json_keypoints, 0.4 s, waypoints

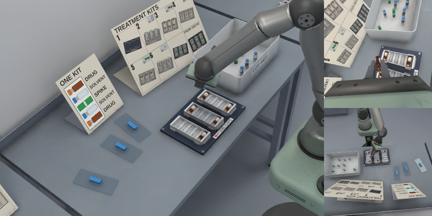R 500 83 155, 41 -42 -80, -89 -37 -26, 15. Camera -238 1083 1312, 48 -50 -72, -77 -64 -6
{"arm": {"points": [450.2, 133.5, 251.5, 515.4, 89.0, 159.5, 484.4, 76.2, 150.3]}}

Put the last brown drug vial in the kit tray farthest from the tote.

{"arm": {"points": [472.9, 283.4, 187.5, 519.1, 194.9, 119.2, 490.2, 192.9, 109.1]}}
